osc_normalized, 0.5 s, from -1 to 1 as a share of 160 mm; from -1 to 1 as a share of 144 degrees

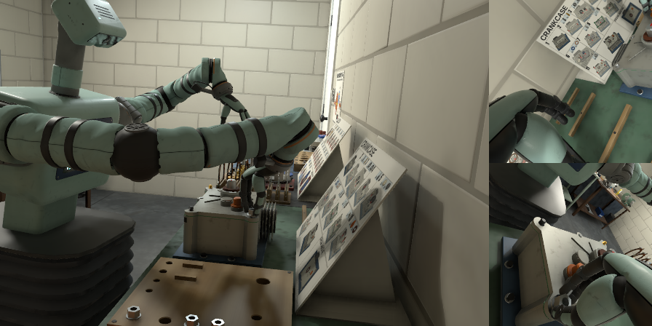R 528 -13 981, 0 0 -100, -77 63 0, 13, tips 13 27 105, 18 53 106, 3 52 105. L 365 361 1093, 1 0 -100, -98 19 -1, 66, tips 13 0 105, 20 -79 106, 5 -78 105. Camera 741 -872 1241, -26 95 -18, 96 28 6

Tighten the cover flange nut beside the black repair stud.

[-0.008, 0.003, -0.006, 0.001, -0.001, -0.303, 1.00, 0.001, 0.027, -0.010, 0.004, -0.016, -0.007, 0.000, -0.022, -0.004, -0.002, -0.001, 0.001, 0.000, 0.000, 0.000, -0.64, 0.000, 0.000, 0.000, 0.000, 0.000, 0.000, 0.000, 0.000, 0.000]
